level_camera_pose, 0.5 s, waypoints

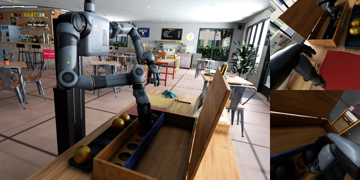R 67 353 819, 4 100 8, 23 7 -97, 66, tips 17 5 124, 27 88 125, 6 87 124, -14 43 56. L 148 273 1254, 0 100 0, -48 0 88, 89, tips 17 6 124, 28 -100 125, 6 -100 125, -13 -40 66. Base. Camera 495, 1 26 97, 100 -6 0
R517588455504600508523507403066t500500500i500500500m500500500r500500500 L537568563500600500452500588089t500500500i500500500m500500500r500500500 B500500500

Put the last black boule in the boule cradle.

R517602455505600508524507403051t504539493i498478498m500482496 Lt500499500i500501500
